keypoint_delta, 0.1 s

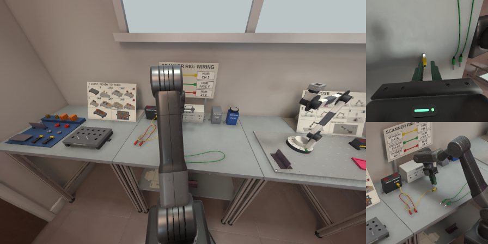R -25 529 627, -1 93 -38, -2 -38 -93, 19. Base. Head -6 36. Camera 589, 0 59 81, 100 0 0

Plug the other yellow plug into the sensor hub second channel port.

R499502500500500500500500500 B500500500
